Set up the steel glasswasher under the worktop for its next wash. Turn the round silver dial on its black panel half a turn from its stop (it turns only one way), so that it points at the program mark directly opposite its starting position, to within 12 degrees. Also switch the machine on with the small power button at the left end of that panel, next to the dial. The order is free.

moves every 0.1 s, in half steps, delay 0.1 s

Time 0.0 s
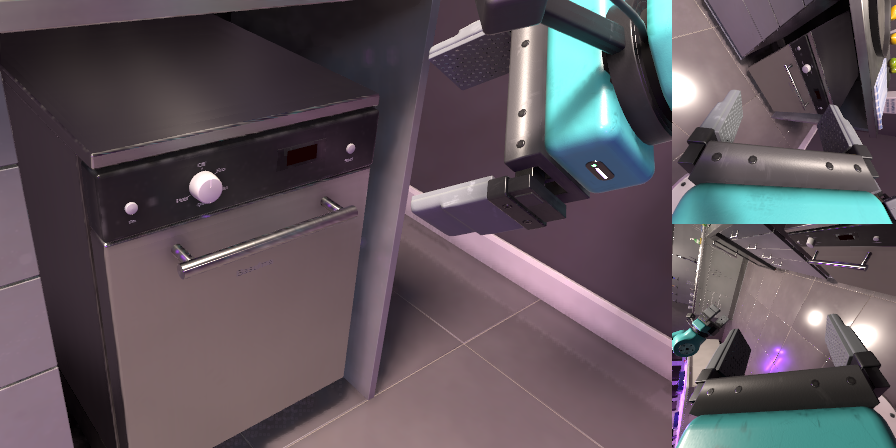C532 R584528443414543472506563577094 L518540338434557549511443581094

hold
L497506508497506500500
L493516518492514500500
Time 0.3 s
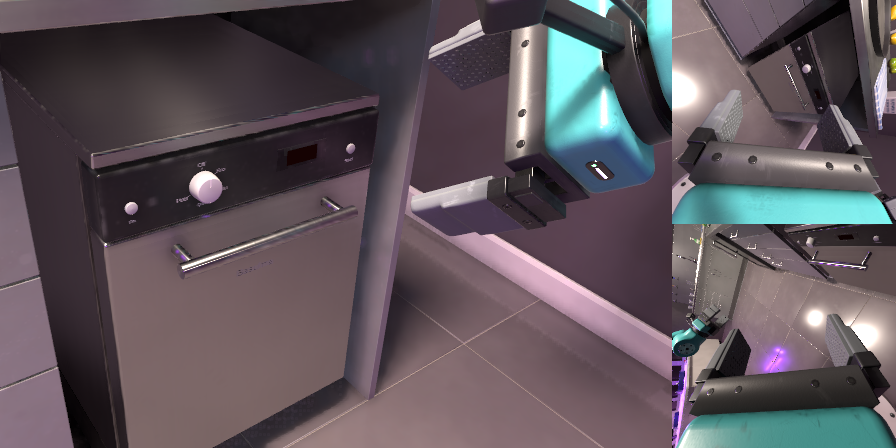C532 R584528443414543472506563577094 L518540338434557549511443581094

L486530534482524501500
L479544550470534504500
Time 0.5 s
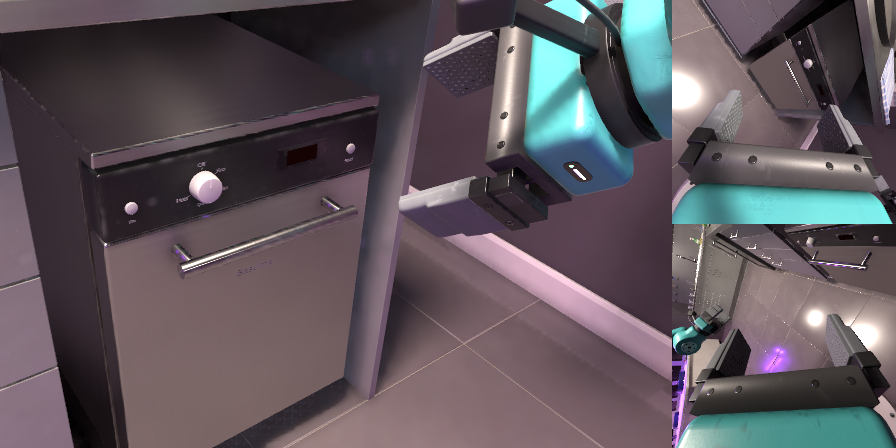C532 R584528443414543472506563577094 L517542341438559551517447583094

L475554559463540506500
L476558561460540509500
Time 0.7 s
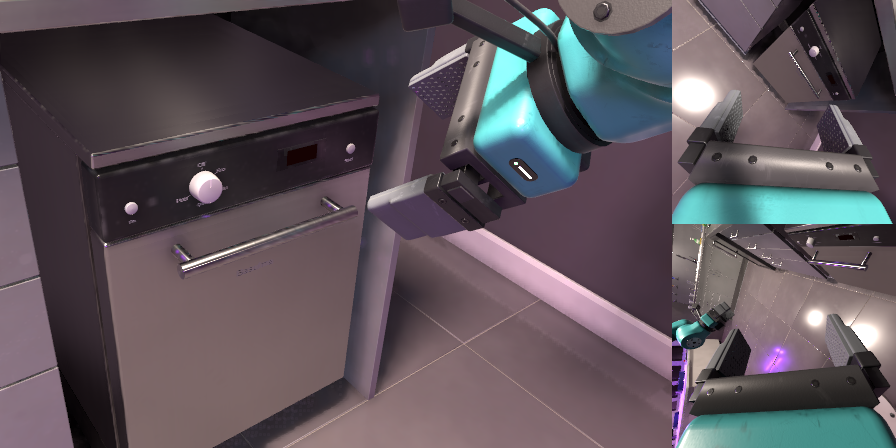C532 R584528443414543472506563577094 L515548347444565552530458585094

L476554555462536510500
L477550548463530511500
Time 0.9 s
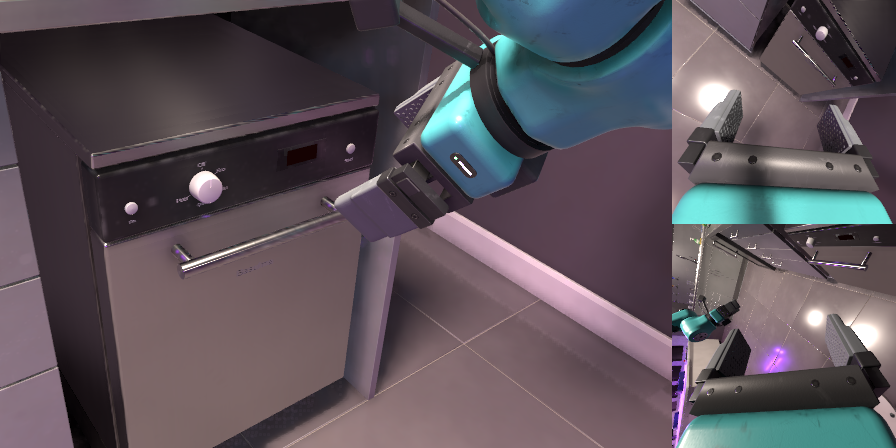C532 R584528443414543472506563577094 L512554353449570550544471585094

L482544544466526511500
L482546544466526514500
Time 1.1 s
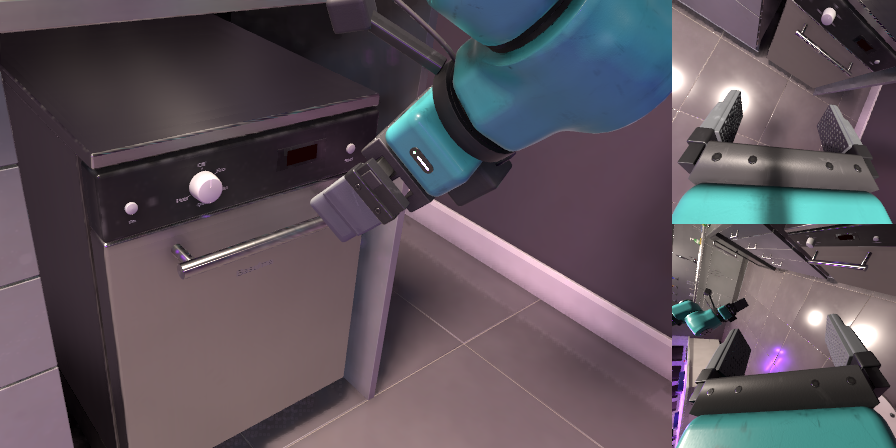C532 R584528443414543472506563577094 L510559358451574546555485582094

L477548548466528517500
L477552545465526518500
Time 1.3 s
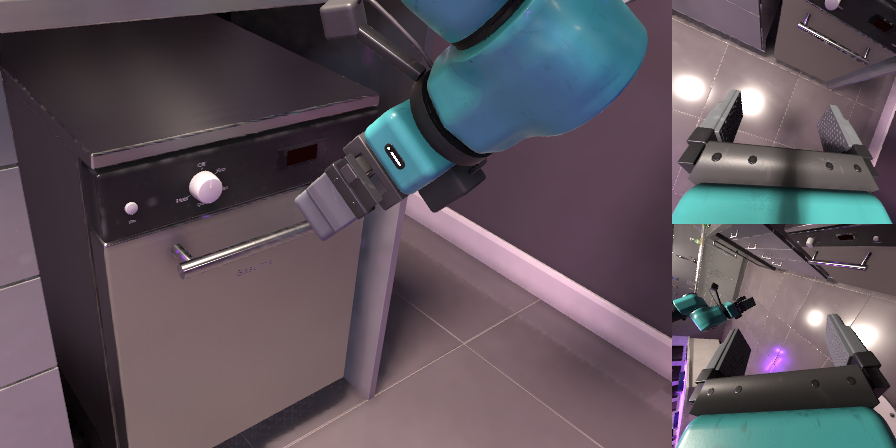C532 R584528443414543472506563577094 L507564363451577541564499577094

L480544540470522518500
L482536538476520518500
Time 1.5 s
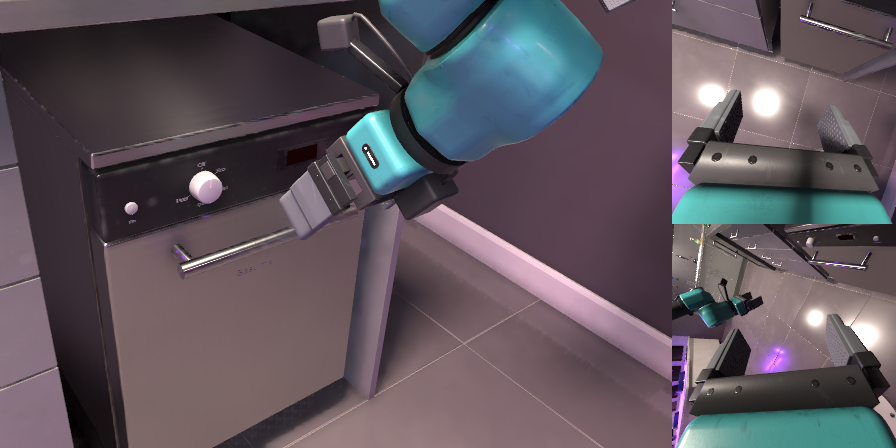C532 R584528443414543472506563577094 L505570368450579536571512570094

L482532535480518520500
L480538540477520523500
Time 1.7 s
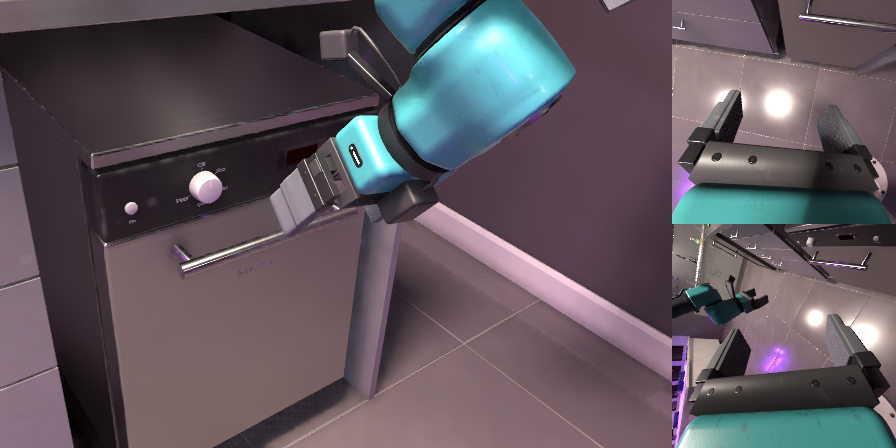C532 R584528443414543472506563577094 L503574372448578534575523563094

L476550552475526528500
L470558561475530534500
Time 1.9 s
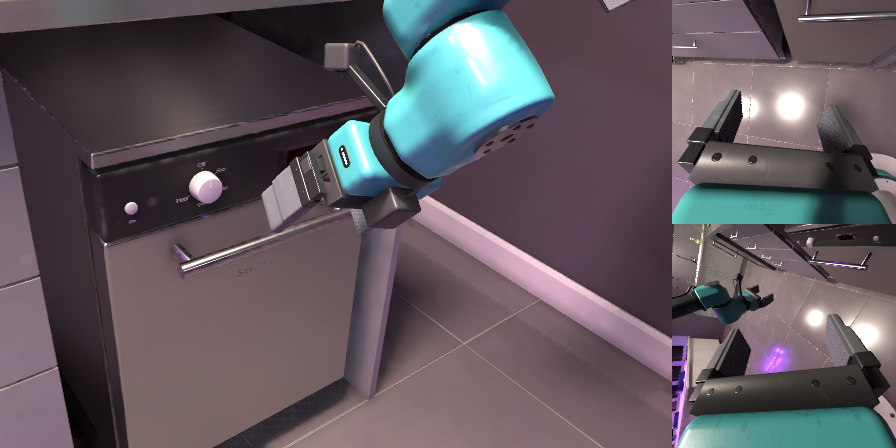C532 R584528443414543472506563577094 L500578377443576532577535554094

L468558567479530538500
L466554565486530540500
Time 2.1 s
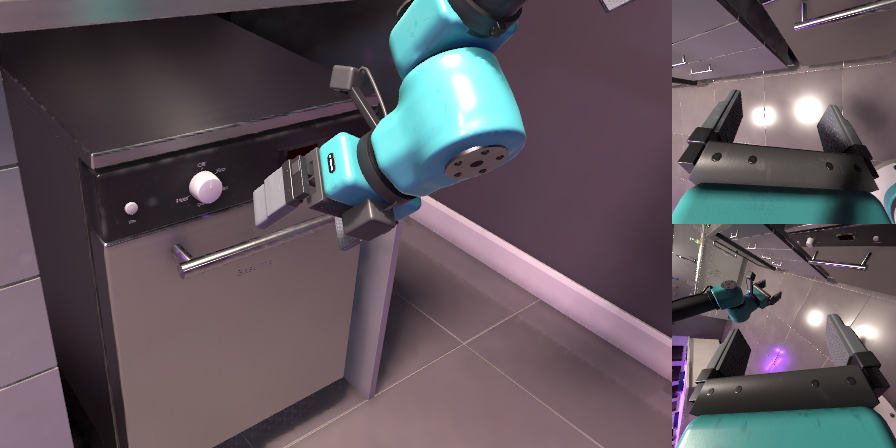C532 R584528443414543472506563577094 L497585384438571532577549540094

L468554569490532541500
L466550571496532541500
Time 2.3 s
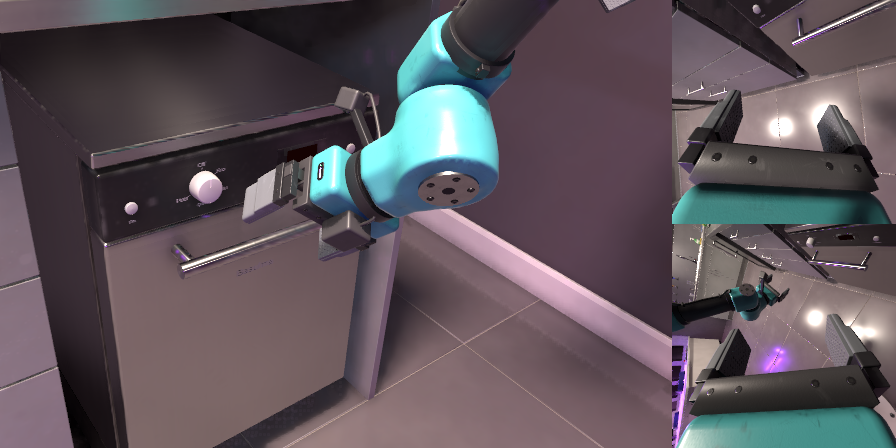C532 R584528443414543472506563577094 L493591391432563537573562528094

L465548572503530540500
L460544574510532541500
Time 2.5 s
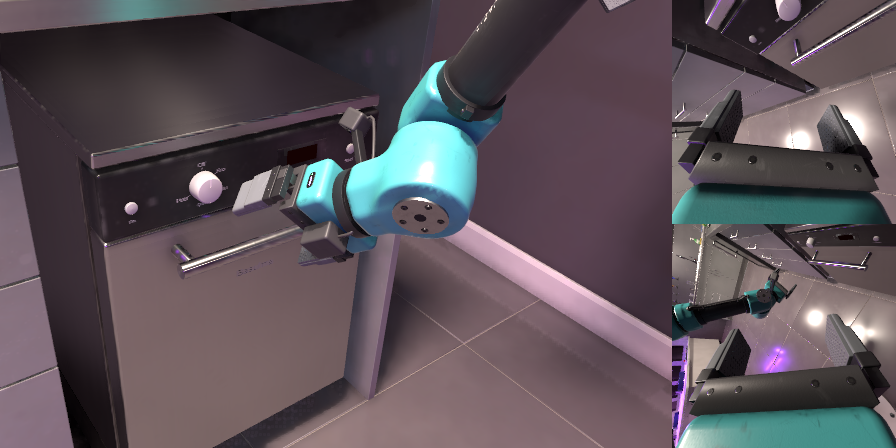C532 R584528443414543472506563577094 L489596399428553545566573519094

L459536575514532542500
L459528572518530544500
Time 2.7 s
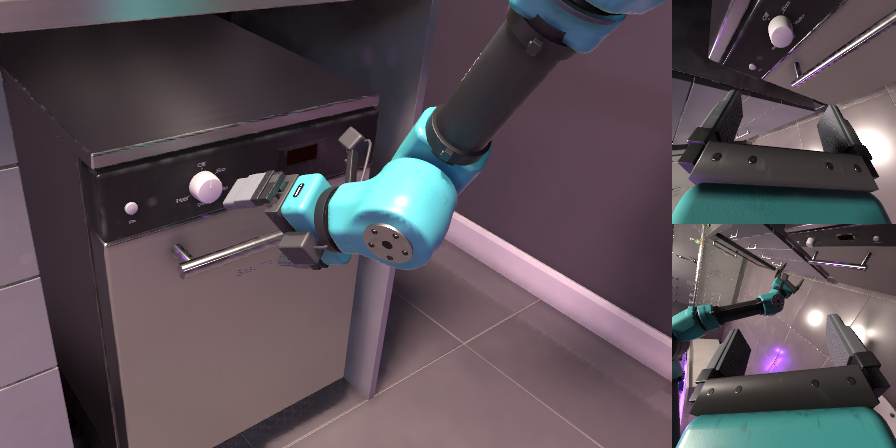C532 R584528443414543472506563577094 L484600408427540555556582515094

L459518567521528544500
L466510551518524538500
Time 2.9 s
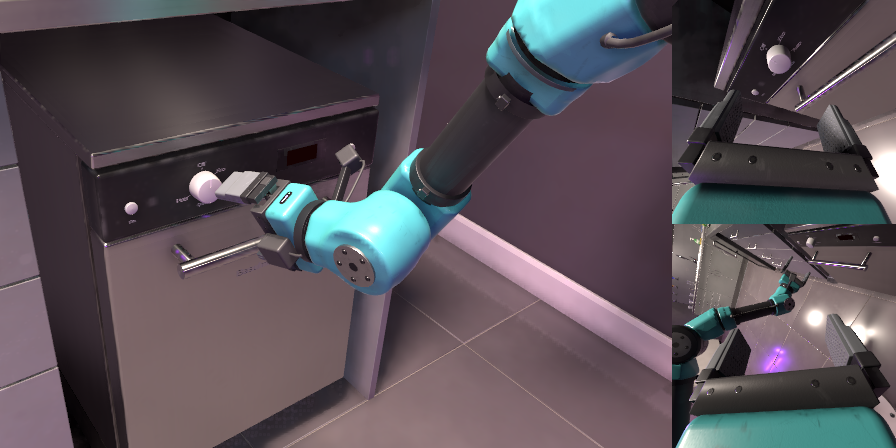C532 R584528443414543472506563577094 L480603416429524566543589515094

L477502534513516527500
L486500517509508517500
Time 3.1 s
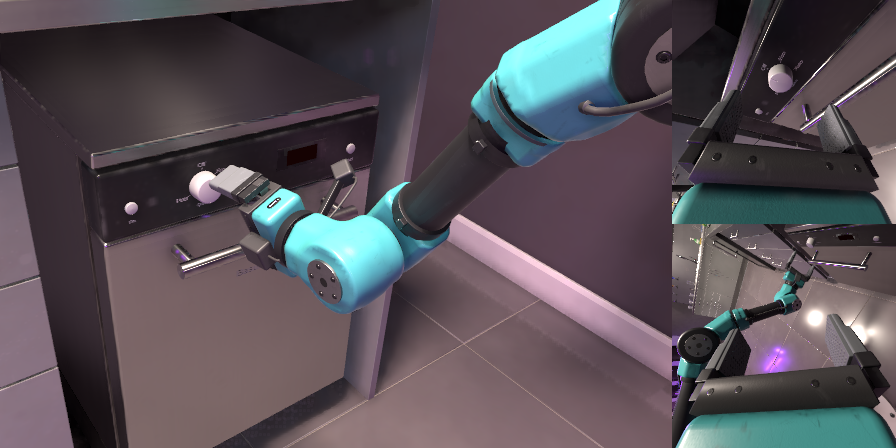C532 R584528443414543472506563577094 L477603422432511573533593517094

L493500504
hold
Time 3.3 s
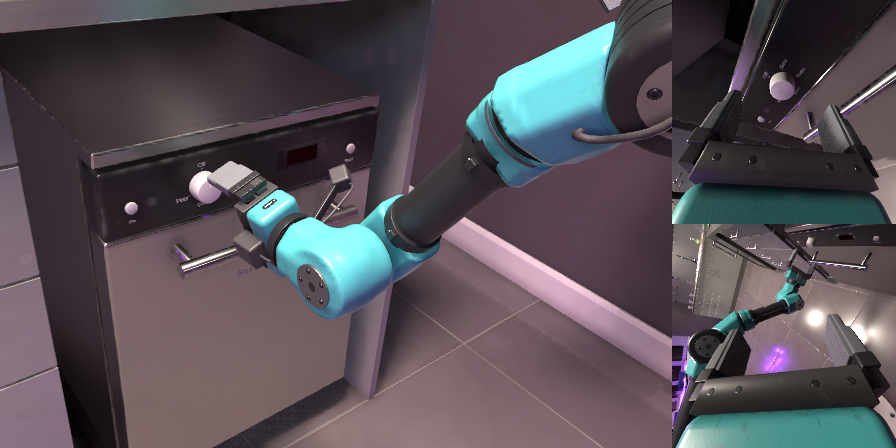C532 R584528443414543472506563577094 L476603423433505574529594519094

hold
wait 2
L486500514501502501467
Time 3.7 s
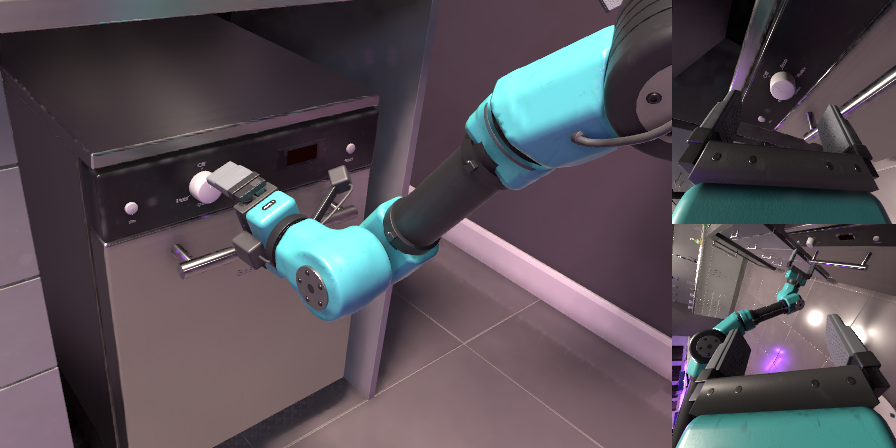C532 R584528443414543472506563577094 L475603423433505574529594519094

L472502528503504503500
L468504538504504504500
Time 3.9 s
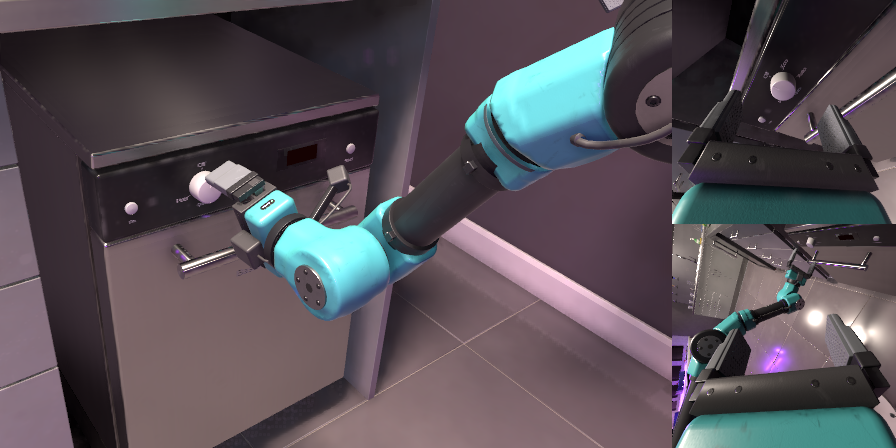C532 R584528443414543472506563577094 L474603424434505575528594519092

L466500540504504504500
L473500533503504503500
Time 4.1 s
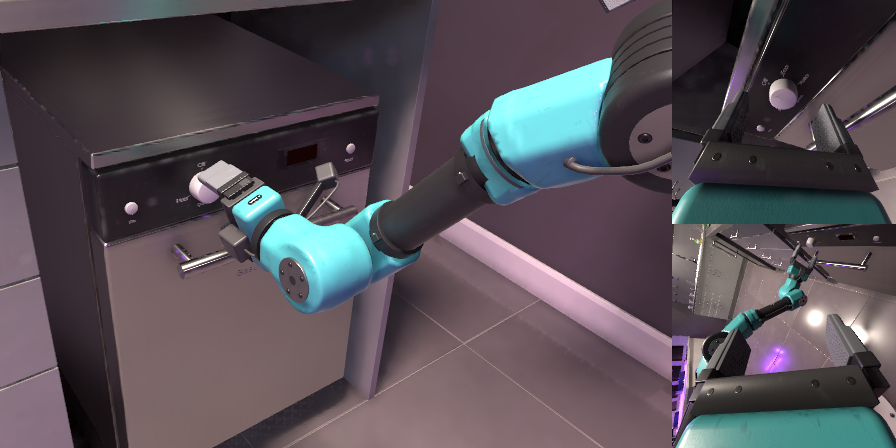C532 R584528443414543472506563577094 L470604428435502576527594520074

L483500520503502503500
L493500510
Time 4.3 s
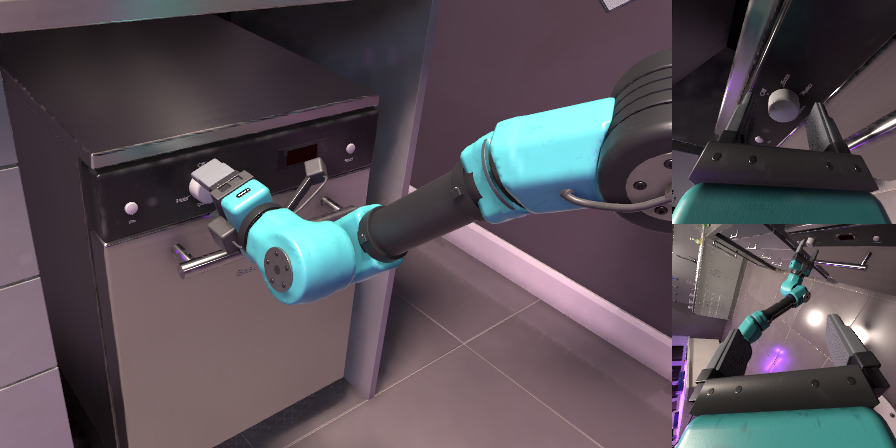C532 R584528443414543472506563577094 L467603432436501577527594521061

hold
hold
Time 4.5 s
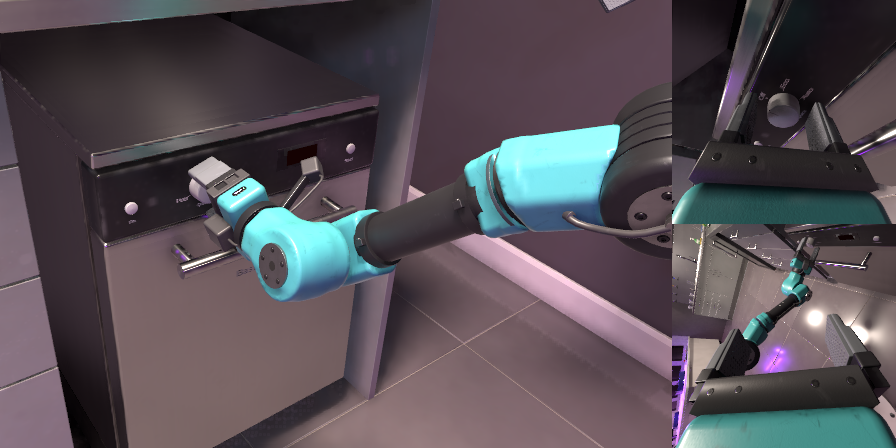C532 R584528443414543472506563577094 L466604434437500577526594521061

L500500500500500500460
L500500500500500500460
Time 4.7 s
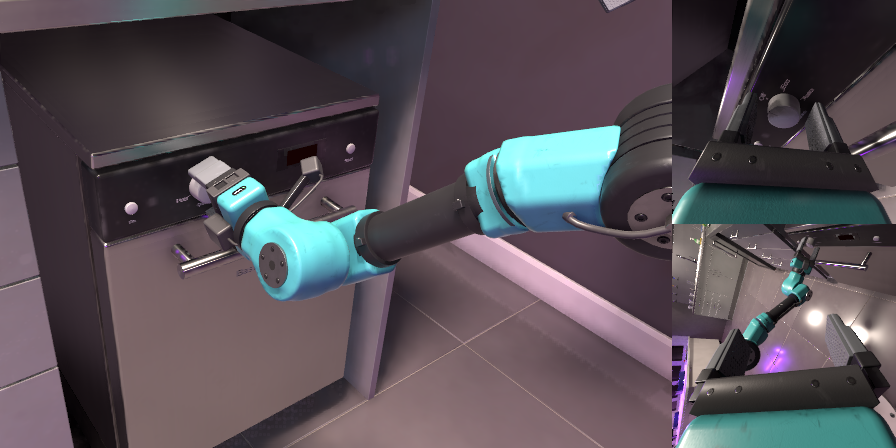C532 R584528443414543472506563577094 L466603434437500577526594522061

L500500500500500500460
L500500500500500500460
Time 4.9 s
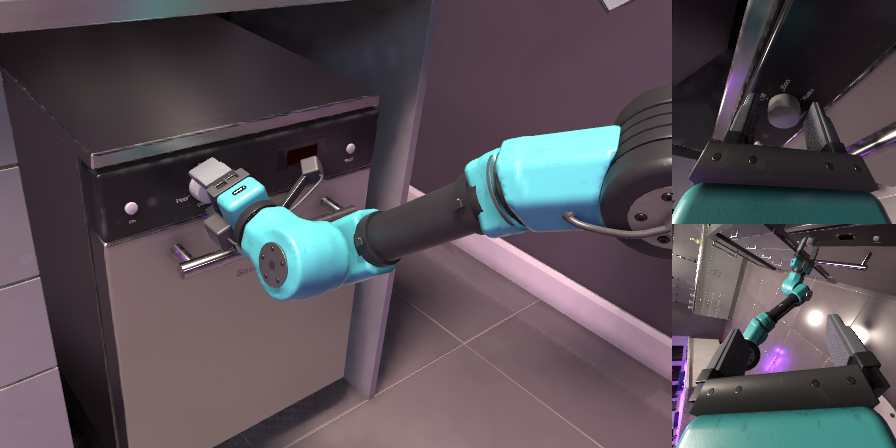C532 R584528443414543472506563577094 L466603434437500577526594522051

L500500500500500500460
L499498499500500500490
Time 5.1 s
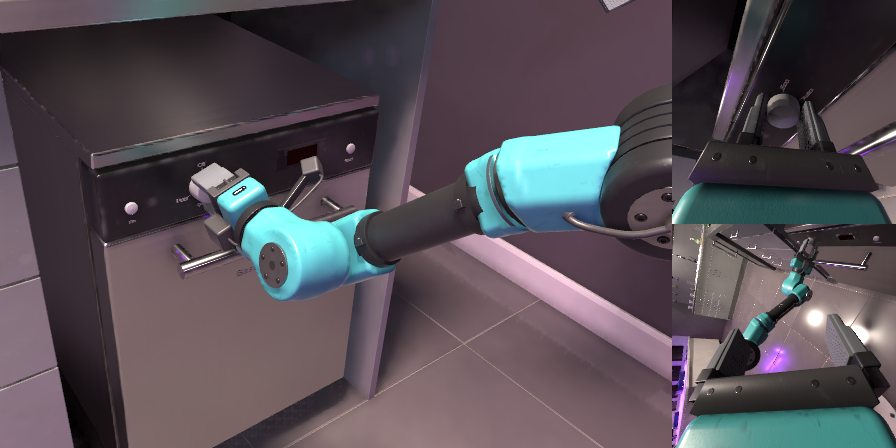C532 R584528443414543472506563577094 L466604434437500577526594521038

L499500499500500500490
L499500499500500500490
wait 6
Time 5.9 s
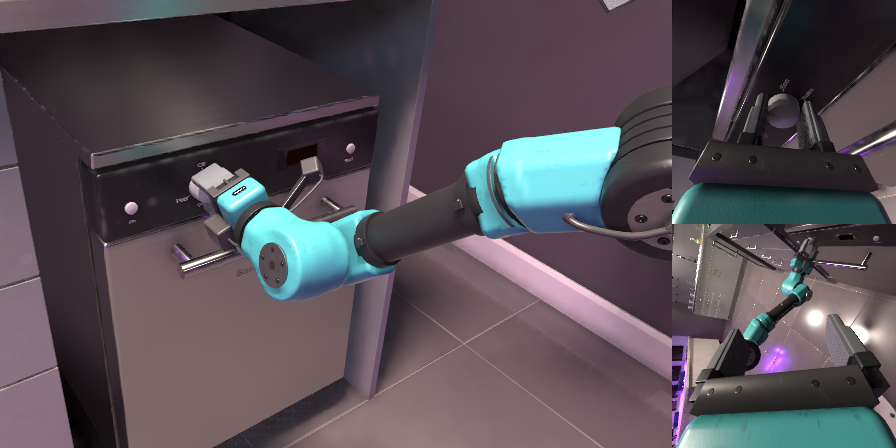C532 R584528443414543472506563577094 L466604434437500577526594521038

L499500499492500511500
L499500499476500530500
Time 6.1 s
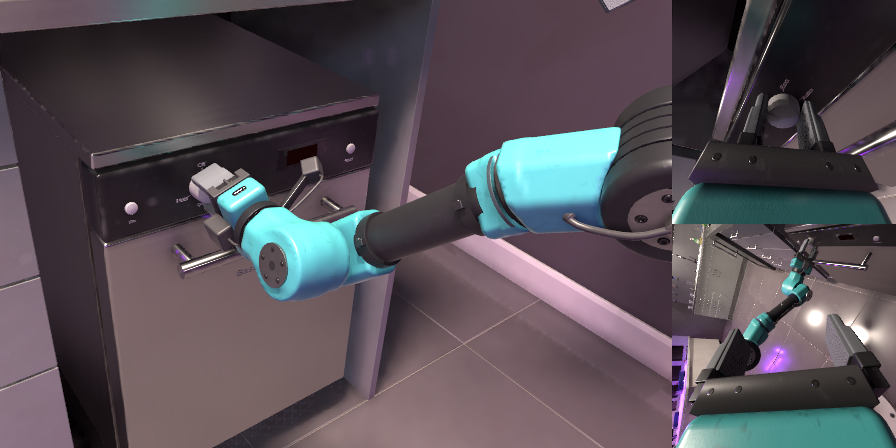C532 R584528443414543472506563577094 L466604434437500577525595521038

L499498499463500545500
L499498499455500554500
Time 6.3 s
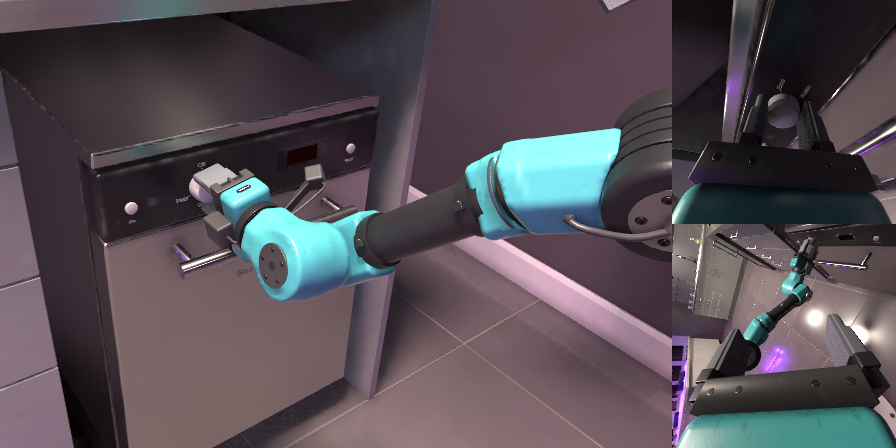C532 R584528443414543472506563577094 L466604434437500577512599510038

L499496499453500558500
L499496499453500558500
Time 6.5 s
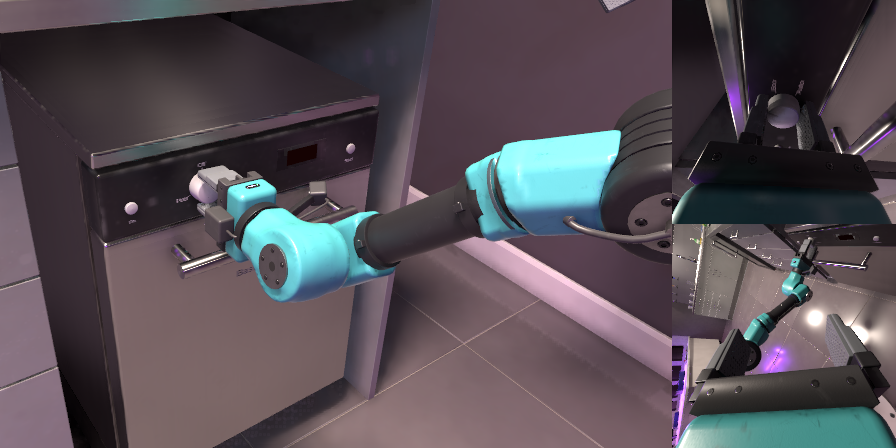C532 R584528443414543472506563577094 L466604434437500578491599493038

L499494499455500557500
L497494500455500557500
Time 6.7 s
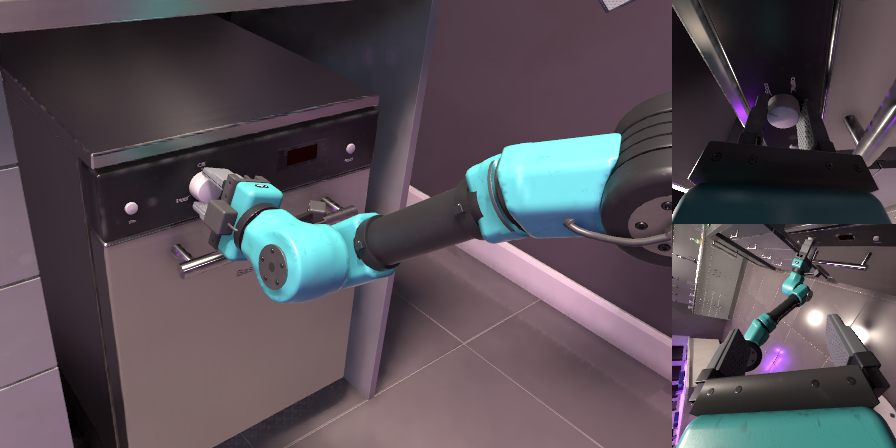C532 R584528443414543472506563577094 L466604434437500578471593476038

L497492500455500557500
L496492501453500558500
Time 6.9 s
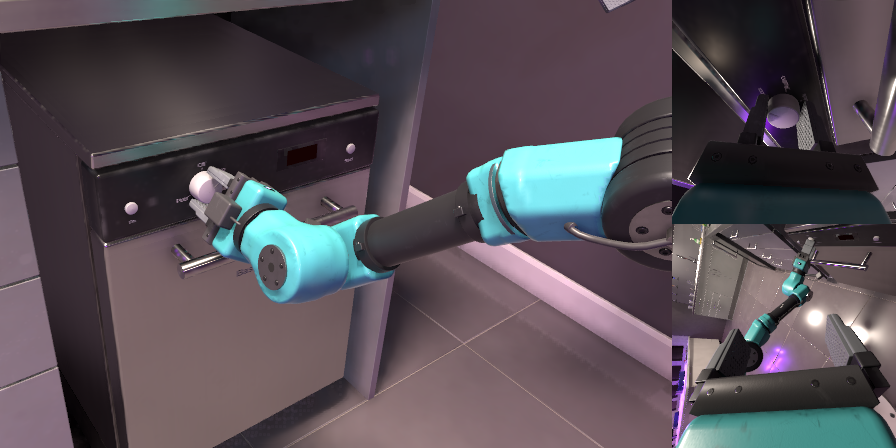C532 R584528443414543472506563577094 L466605434437500578452579461038

L497492503455500557500
L497492503455500557500
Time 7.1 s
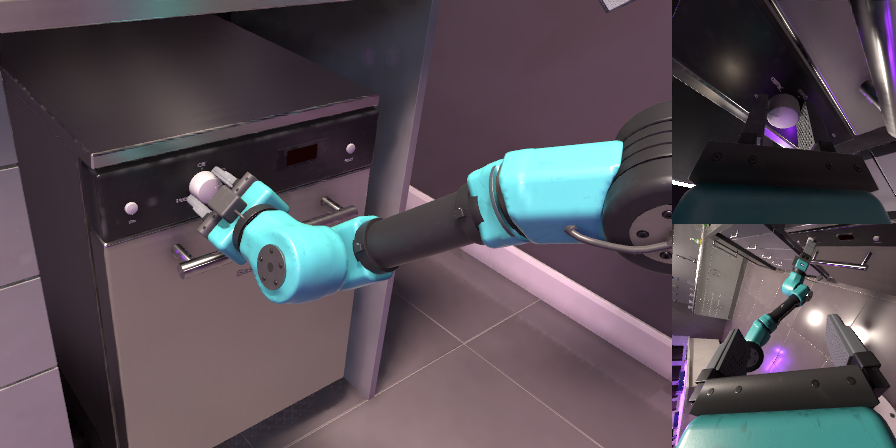C532 R584528443414543472506563577094 L466605433437501578438559449038

L497492503456500558500
L500490503456500558500
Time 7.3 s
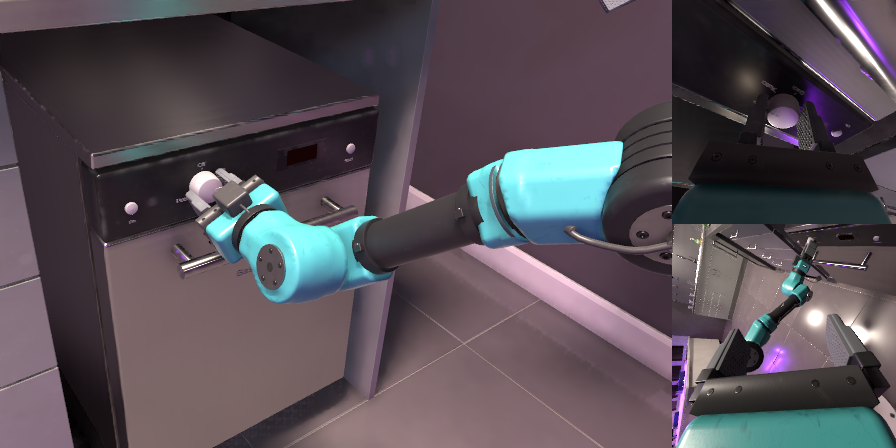C532 R584528443414543472506563577094 L466605433437501578428535441038

L500492503455500557500
L501492504455500557500
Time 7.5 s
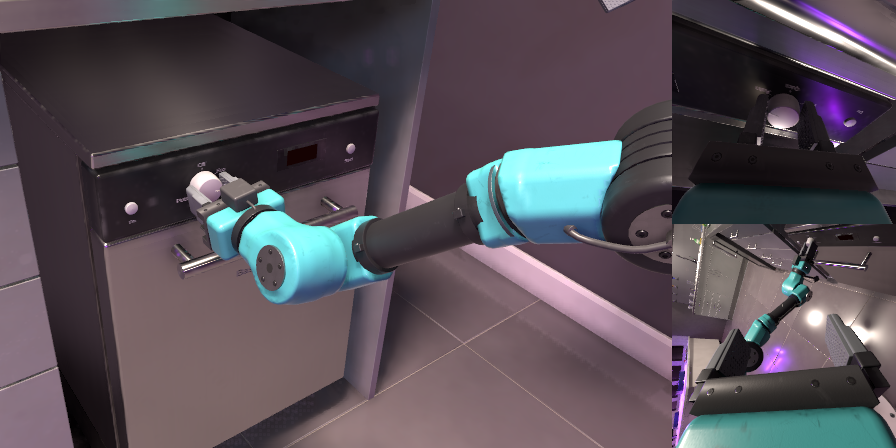C532 R584528443414543472506563577094 L466605433437501577423509437038

L501492504456502558500
L501494504456502558500
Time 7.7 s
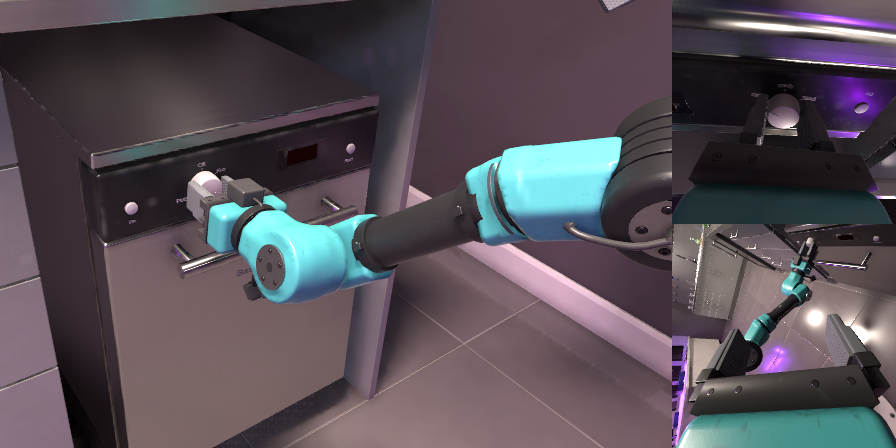C532 R584528443414543472506563577094 L466605433436502577424482438038

L501496504455502559500
L500496506453502558500
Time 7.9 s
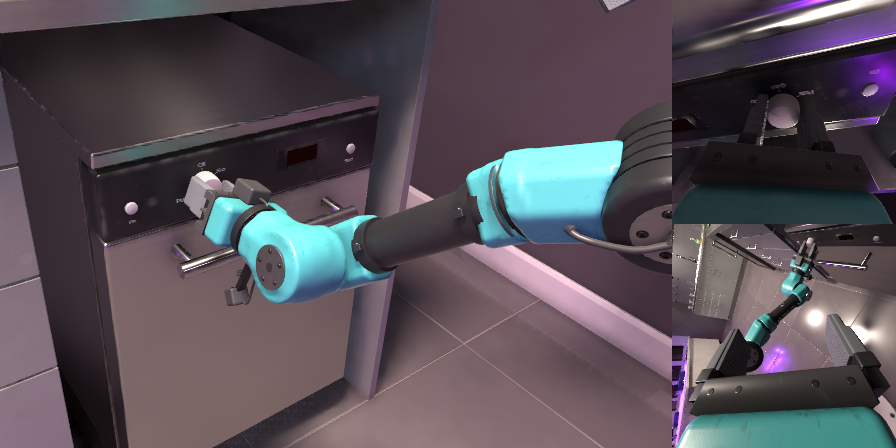C532 R584528443414543472506563577094 L465605433436501577431456443038

L501496504453500555500
L501498504455500554500
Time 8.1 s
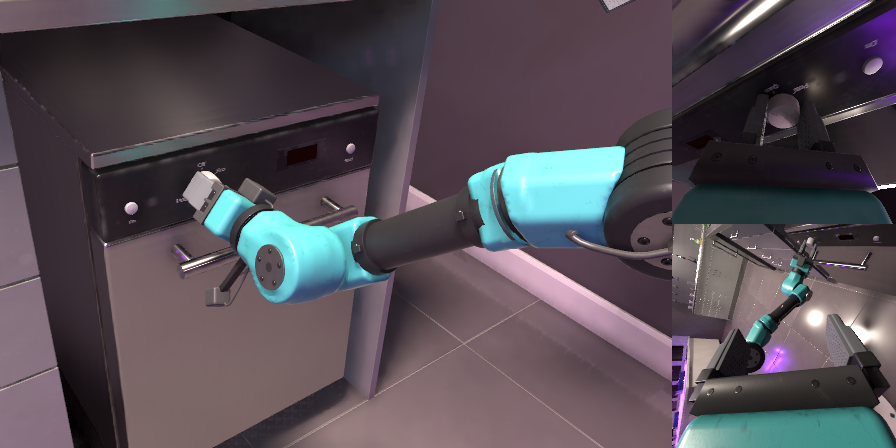C532 R584528443414543472506563577094 L465605433436501577442433453038

L504498504458500551500
L504500504468502541500
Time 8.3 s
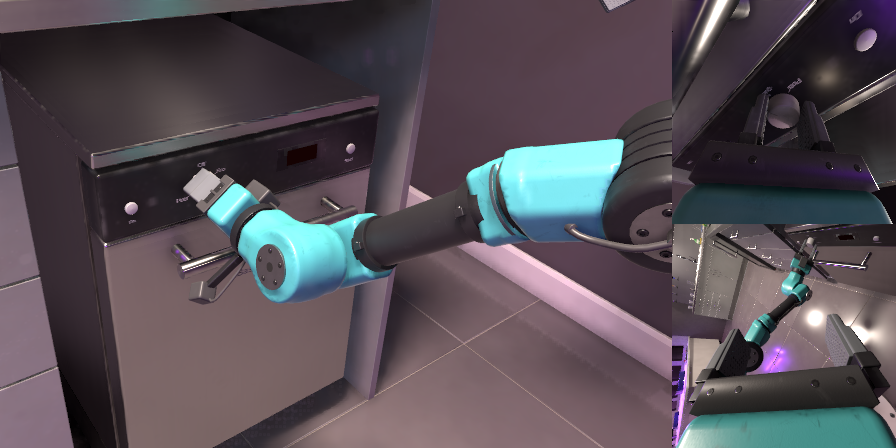C532 R584528443414543472506563577094 L465605432435501576458416466038

L504500504477502528500
L504500504489502514500
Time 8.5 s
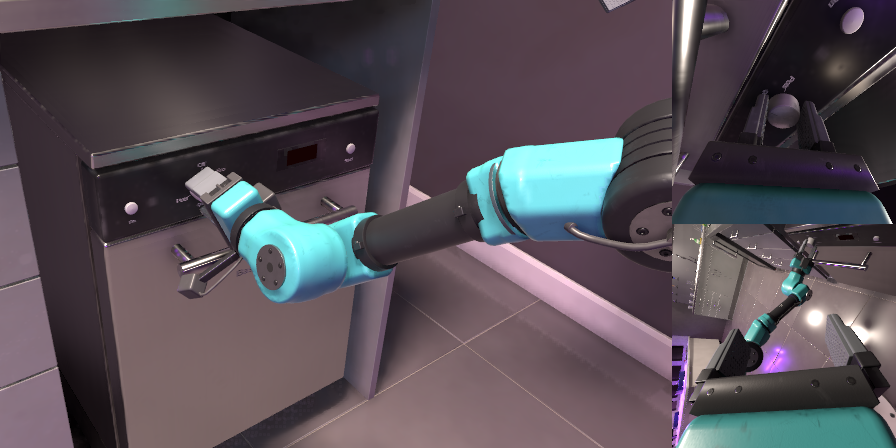C532 R584528443414543472506563577094 L465604432435501576470408476038

hold
hold
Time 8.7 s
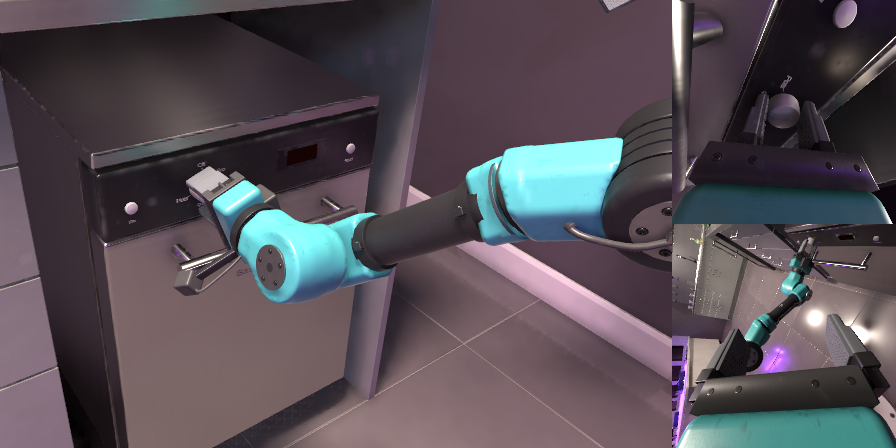C532 R584528443414543472506563577094 L465604432435501576474406478038

L500500500500500500500
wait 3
R500500500 L500500500500500500518
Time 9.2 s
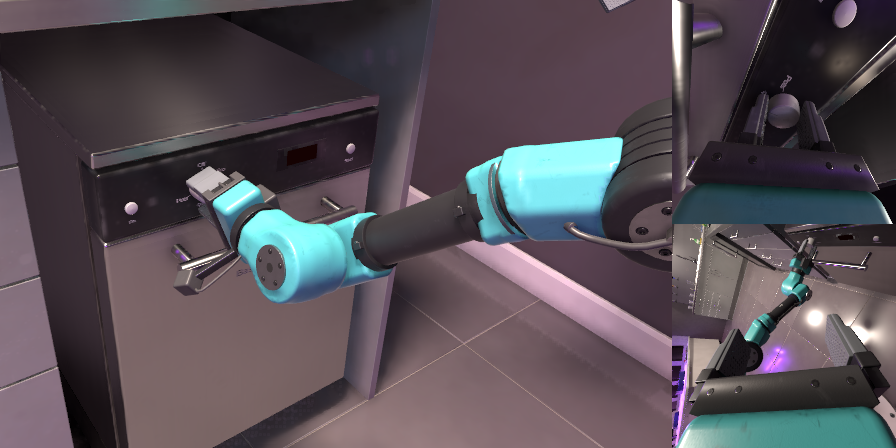C532 R584528443414543472506563577094 L465604432435501576474406478038

hold
hold
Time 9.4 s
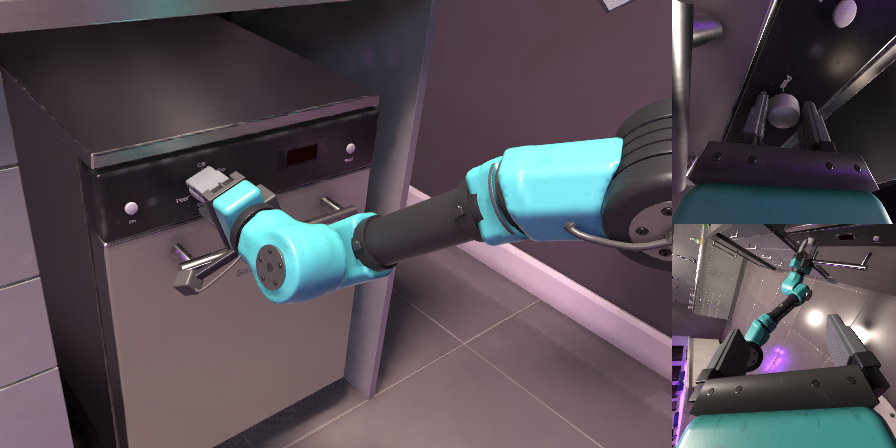C532 R584528443414543472506563577094 L465604432435501576474406478043

hold
L501502501500500500538
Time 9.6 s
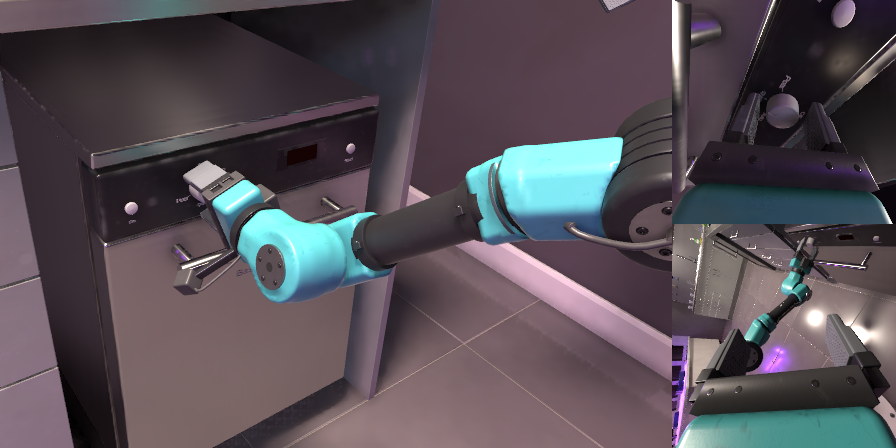C532 R584528443414543472506563577094 L465604432435501576474406478056

L504502499499504493500
L511502494494506483500
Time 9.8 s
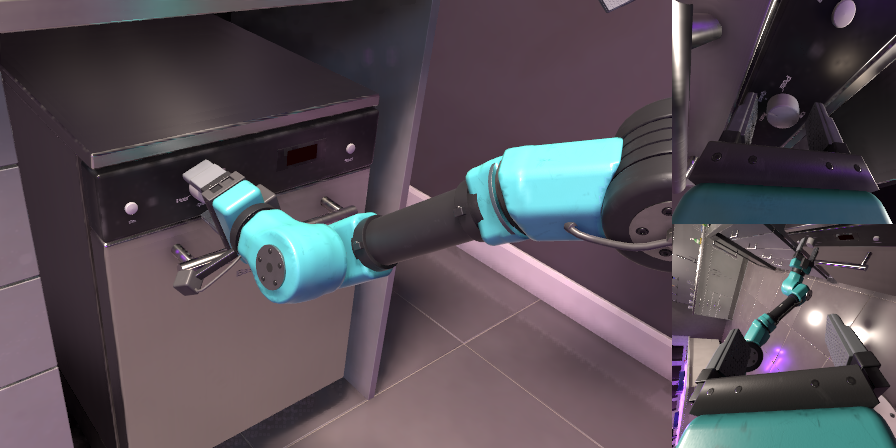C532 R584528443414543472506563577094 L465604432435501576474406478065

L514500483487508479500
L516502476479510479500
